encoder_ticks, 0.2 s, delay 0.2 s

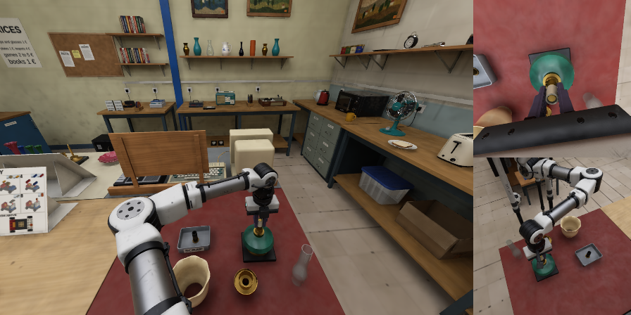R joints -37 93 88 109 -93 -91 -73, 690 -147 965, 0 0 -100, 0 -100 0, 20. Torso joints 682. Base. Camera 259 -10 1500, 87 -10 -49, -11 -99 0
1632,3107,3054,3290,986,1018,1219,20,682,0,0,2048

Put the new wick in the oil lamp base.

1633,3123,3055,3290,973,1026,1220,40,676,0,0,2048
